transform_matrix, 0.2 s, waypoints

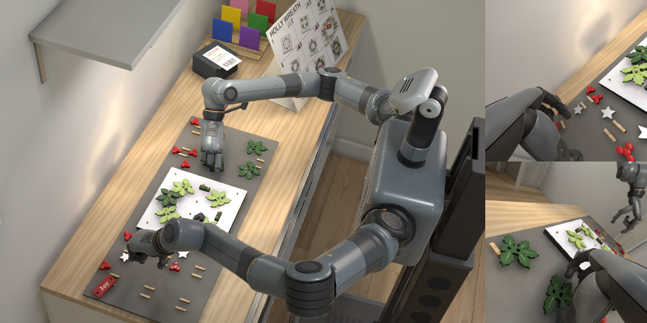R 568 -152 23, 1 0 -100, -19 98 0, 29, tips 17 15 108, 27 78 109, 6 43 74, -13 40 66. L 614 284 97, 0 0 -100, -98 20 0, 33, tips 17 -13 123, 27 -80 125, 6 -44 75, -13 -40 67. Base. Camera 242 1154 1486, 12 -67 -73, -96 -26 7
right matrix: -0.983 -0.186 0.008 0.568 -0.186 0.983 -0.001 -0.152 -0.008 -0.002 -1.000 0.023; gripper: 0.029; thumb: 0.017 0.015 0.108; index: 0.027 0.078 0.109; middle: 0.006 0.043 0.074; ring: -0.013 0.040 0.066
left matrix: -0.202 -0.979 0.004 0.614 -0.979 0.202 0.000 0.284 -0.001 -0.004 -1.000 0.097; gripper: 0.033; thumb: 0.017 -0.013 0.123; index: 0.027 -0.080 0.125; middle: 0.006 -0.044 0.075; ring: -0.013 -0.040 0.067
base: 0.000 0.000 0.000

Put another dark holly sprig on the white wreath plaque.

right matrix: -0.983 -0.185 0.008 0.567 -0.185 0.983 -0.001 -0.152 -0.007 -0.002 -1.000 0.020; index: 0.027 0.076 0.110; middle: 0.006 0.044 0.074; ring: -0.013 0.041 0.066
left matrix: -0.217 -0.976 0.004 0.614 -0.976 0.217 0.001 0.284 -0.002 -0.004 -1.000 0.097; index: 0.027 -0.080 0.124
base: 0.000 0.000 0.001
